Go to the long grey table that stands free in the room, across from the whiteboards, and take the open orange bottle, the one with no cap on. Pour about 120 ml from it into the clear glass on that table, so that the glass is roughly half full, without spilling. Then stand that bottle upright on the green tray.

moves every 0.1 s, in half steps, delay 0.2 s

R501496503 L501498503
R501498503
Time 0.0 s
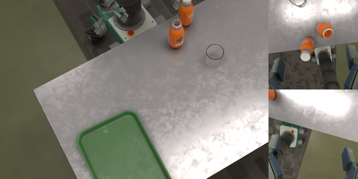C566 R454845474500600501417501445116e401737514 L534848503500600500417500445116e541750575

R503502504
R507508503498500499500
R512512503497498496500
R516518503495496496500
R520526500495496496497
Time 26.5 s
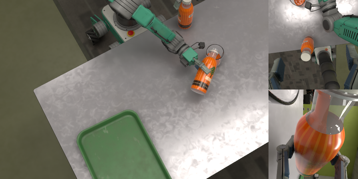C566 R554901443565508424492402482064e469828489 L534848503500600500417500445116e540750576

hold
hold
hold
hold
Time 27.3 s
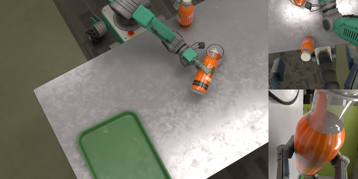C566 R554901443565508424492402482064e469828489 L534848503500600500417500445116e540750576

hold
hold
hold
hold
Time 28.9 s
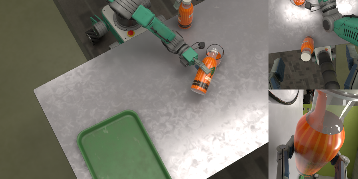C566 R554901443565508424492402482064e469828489 L534848503500600500417500445116e540750576

hold
hold
hold
hold
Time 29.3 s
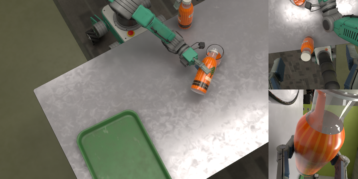C566 R554901443565508424492402482064e469828489 L534848503500600500417500445116e540750576

hold
hold
hold
hold
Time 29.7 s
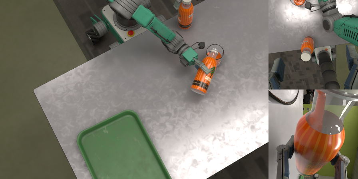C566 R554901443565508424492402482064e469828489 L534848503500600500417500445116e540750576

hold
hold
hold
hold
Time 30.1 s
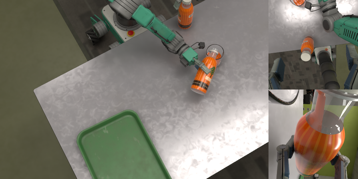C566 R554901443565508424492402482064e469828489 L534848503500600500417500445116e540750576

hold
hold
hold
hold
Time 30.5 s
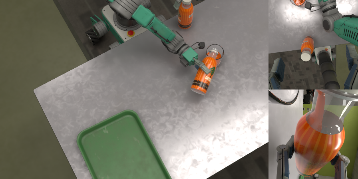C566 R554901443565508424492402482064e469828489 L534848503500600500417500445116e540750576

hold
hold
hold
hold
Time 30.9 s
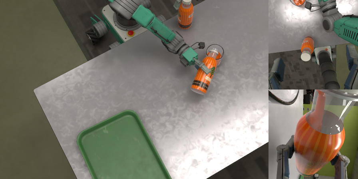C566 R554901443565508424492402482064e469828489 L534848503500600500417500445116e540750576

hold
hold
hold
hold
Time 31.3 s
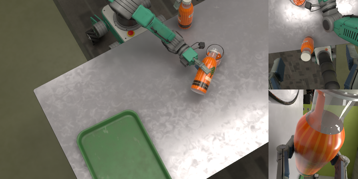C566 R554901443565508424492402482064e469828489 L534848503500600500417500445116e540750576

hold
hold
hold
hold
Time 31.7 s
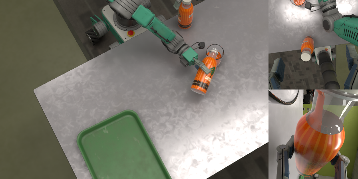C566 R554901443565508424492402482064e469828489 L534848503500600500417500445116e540750576

hold
hold
hold
hold
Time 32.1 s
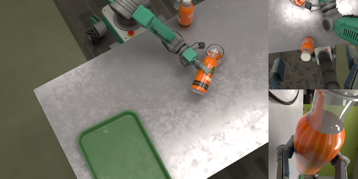C566 R554901443565508424492402482064e469828489 L534848503500600500417500445116e540750576

hold
hold
hold
hold
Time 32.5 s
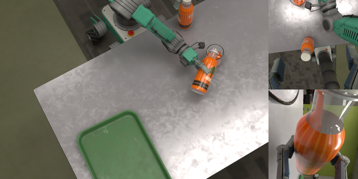C566 R554901443565508424492402482064e469828489 L534848503500600500417500445116e540750576

hold
R499494502497500501500
hold
R499492502497500501500
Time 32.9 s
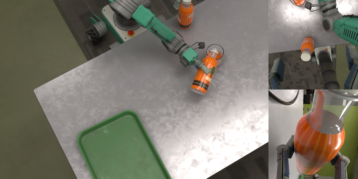C566 R554901443565508424492402482064e469828489 L534848503500600500417500445116e540750576

R497492501
R497492501
hold
hold
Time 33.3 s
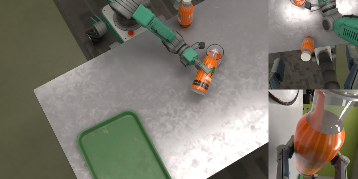C566 R554901443565508424493402483064e469828489 L534848503500600500417500445116e540750576

hold
hold
hold
hold
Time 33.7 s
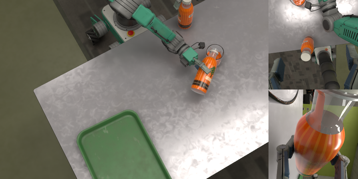C566 R554901443565508424493402483064e469827489 L534848503500600500417500445116e540750576

hold
hold
hold
hold
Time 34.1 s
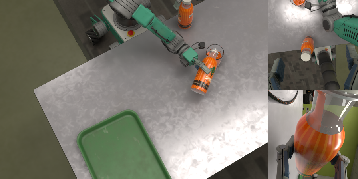C566 R554901442565508424493402483064e469827489 L534848503500600500417500445116e540750576

hold
R499498502503500499500
R498500504506500496500
R498504504512500494500
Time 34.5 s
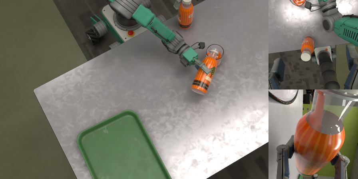C566 R554901443565508424492402483064e469828489 L534848503500600500417500445116e540750576

R498506504514500493500
R497508501515500492500
R498506499515500492500
R496502498517500492500
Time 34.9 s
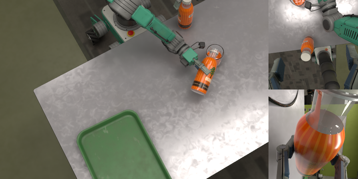C566 R554903443565512425489404475064e468828488 L534848503500600500417500445116e540750576

R497496501516500494500
R496494503511500496500
R498496504506500496500
hold
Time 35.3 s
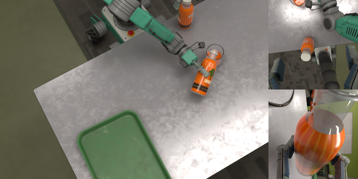C566 R554904442566517427484408464064e466827486 L534848503500600500417500445116e541750576

hold
hold
hold
hold
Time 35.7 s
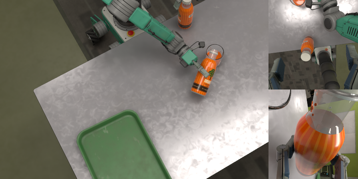C566 R554904442566518427482409462064e466827486 L534848503500600500417500445116e541750576

hold
hold
hold
hold
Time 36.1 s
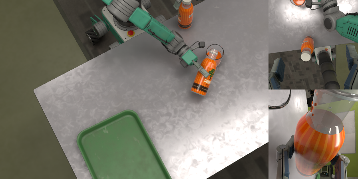C566 R554904442566518427482409462064e466827486 L534848503500600500417500445116e540750576

hold
hold
hold
hold
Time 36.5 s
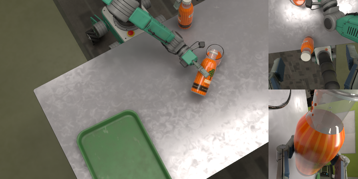C566 R554904442566518427482409462064e466827486 L534848503500600500417500445116e540750576

hold
hold
hold
hold
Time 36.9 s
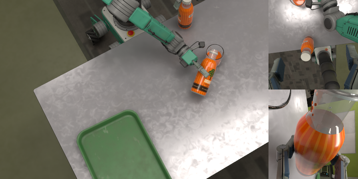C566 R554904442566518427482409462064e466827486 L534848503500600500417500445116e540750576

hold
hold
hold
hold
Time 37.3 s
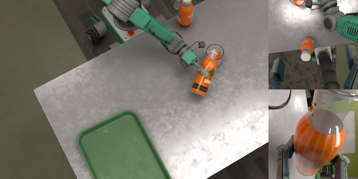C566 R554904442566518427482409462064e466827486 L534848503500600500417500445116e540750576

hold
hold
hold
hold
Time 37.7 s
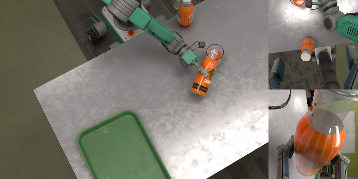C566 R554904442566518427482409462064e466827486 L534848503500600500417500445116e540750576

hold
hold
hold
hold
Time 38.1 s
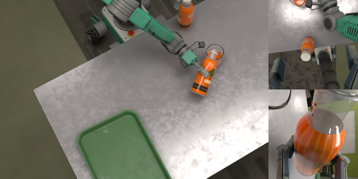C566 R554904442566518427482409462064e466827486 L534848503500600500417500445116e540750576

hold
hold
hold
hold
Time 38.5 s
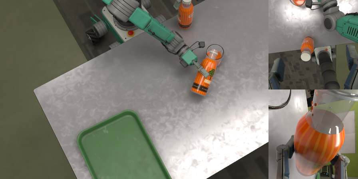C566 R554904442566518427482409462064e466827486 L534848503500600500417500445116e540750576

hold
hold
hold
hold
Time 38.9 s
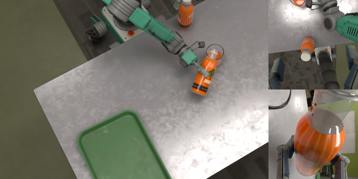C566 R554904442566518427482409462064e466827486 L534848503500600500417500445116e540750576

hold
hold
hold
hold
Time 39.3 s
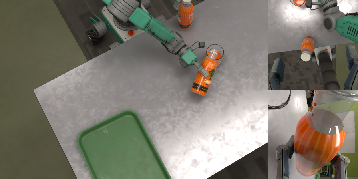C566 R554904442566518427482409462064e466827486 L534848503500600500417500445116e540750576

hold
hold
hold
hold
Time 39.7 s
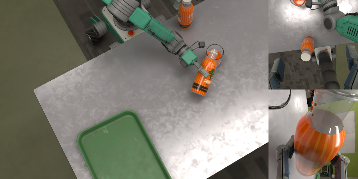C566 R554904442566518427482409462064e466827486 L534848503500600500417500445116e540750576

R498492504502500501500
R496490503503500499500
R494486499506500496500
R491484496509500495500
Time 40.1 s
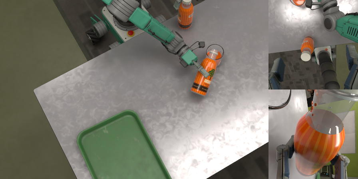C566 R554904443566519427482410461064e466826485 L534848503500600500417500445116e540750576

R486482491512500493500
R483482490515500492500
R478478485519500492500
R475474484521500492500
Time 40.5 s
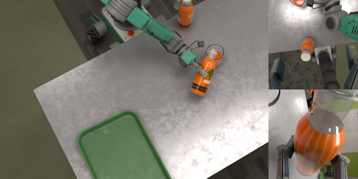C566 R552902441567521429478414454064e462823482 L534848503500600500417500445116e541750576

R470474479522500491500e455478463 Le504506491
R468472478523500489500
R464472474527502486500
R463470471527504486500
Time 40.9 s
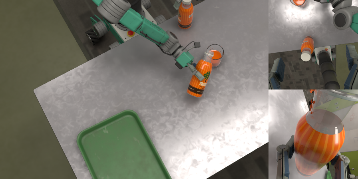C566 R546897437568529433472425439064e454817475 L534848503500600500417500445116e541750576

R457472469527506486500
R455472468527506486500
R452476466529508485500
R451476464529508485500
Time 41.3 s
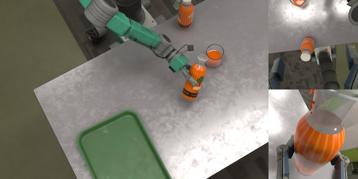C566 R539893431569534436464440429064e442812469 L534848503500600500417500445116e541750576

R451478464527510484500e433500473
R448480465526510483500
R447486466526512483500
R445484461525512485500
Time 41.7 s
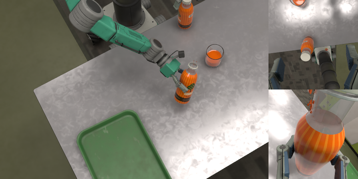C566 R529889423569539440454460421064e428810463 L534848503500600500417500445116e541750576

R444488460523512484500
R442492459520512485500
R440496458518514486500
R441496457517514488500e443524491
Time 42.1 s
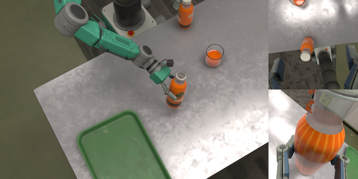C566 R516888413569542441442482420064e415811460 L534848502500600500417500445116e541750576

R441496457514514489500e448522493
R441496457511514490500e453520496
R442496459508516493500e463512498
R442494459505516494500e465512499
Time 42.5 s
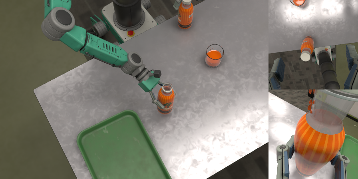C566 R505888405567543439435495425064e403814458 L534848502500600500417500445116e541750576

R444492460502516496500e471508500
R442494459501516498500e476508500
R444492460500516500500e485502499
R444494460500514500500e484498501
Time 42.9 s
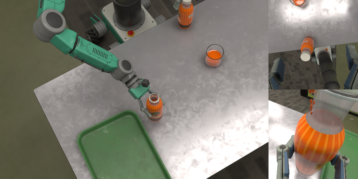C566 R494888396561543434427500432064e396816458 L534848502500600500417500445116e541749576

R445492461500514500500e484500501
R445492461500514500500
R448492465500514500500
R449496467498514499500
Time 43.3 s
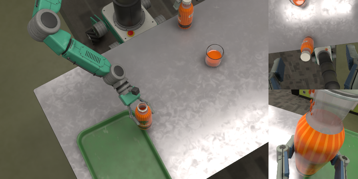C566 R482888387554543428420500440064e391815459 L534848502500600500417500445116e541750576

R453498469498512499500
R455502470499512502500
R458506471500510500500
R462508473500510500500
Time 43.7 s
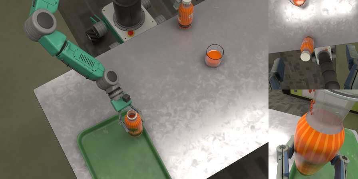C566 R472888379548542423415500447064e388816459 L534848502500600500417500445116e541750576

R464512474500510500500
R467510476499508502500
R471514482500506500500
R474514485500506500500
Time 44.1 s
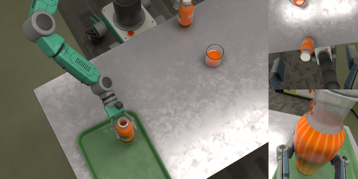C566 R464892373542543420412500453064e388818459 L534848502500600500417500445116e541749576

R477514487
R483512490500504500500
R486510493
R490508498
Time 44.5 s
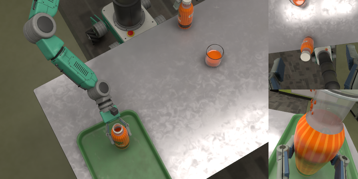C566 R459896369540543419410500456064e388822459 L534848502500600500417500445116e541749576

R494506499
R499504502e502522501
R503502504e504520500
R500500504
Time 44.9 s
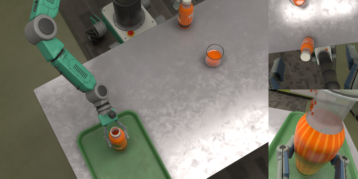C566 R457899367539543418410501457064e388824459 L534848502500600500417500445116e541749576

hold
hold
hold
hold
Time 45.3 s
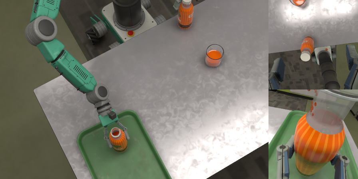C566 R457900367539543418410501457064e388826459 L534848502500600500417500445116e541750576

R500492504
R502492505
hold
hold
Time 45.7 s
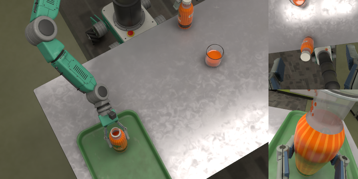C566 R457900367539543418410501457064e387825459 L534848502500600500417500445116e541750576

R500492504
hold
R498496504
R498500504
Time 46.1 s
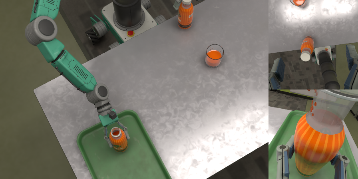C566 R457900368539543418410501457064e388825459 L534848502500600500417500445116e541750576

R501502503
R503502504
R502500505
R499500506
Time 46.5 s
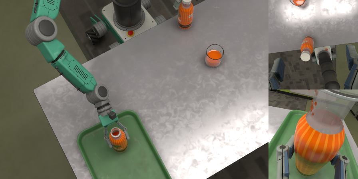C566 R457901367539543418410501457064e388827459 L534848502500600500417500445116e541750576

R500498504
R500498504
R500496504
R498496504
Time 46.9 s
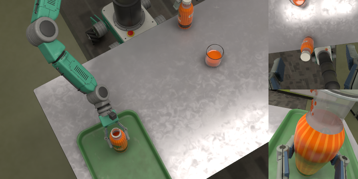C566 R457903367539543418410501457064e388827459 L534848502500600500417500445116e541750576

R499496502
R501498503
hold
R500496504
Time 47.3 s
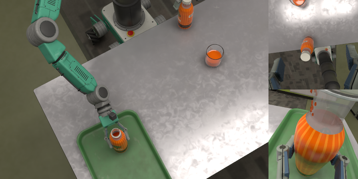C566 R457903367539543418410501457064e389828459 L534848502500600500417500445116e541750576

R500498504
R500500504
R500494504
hold
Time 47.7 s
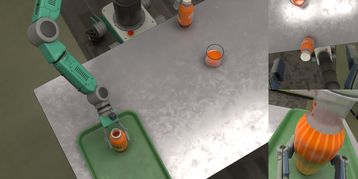C566 R457904367539543418410501457064e389828459 L534848503500600500417500445116e541750576

hold
hold
hold
hold
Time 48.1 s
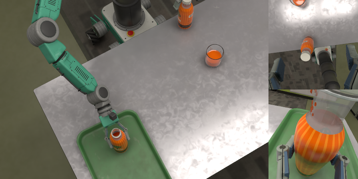C566 R457904368539543418410501457064e389828459 L534848503500600500417500445116e541750576

R499496502499500502540
R499496502499500502540
R499496502500500500540
R499496502500500500540
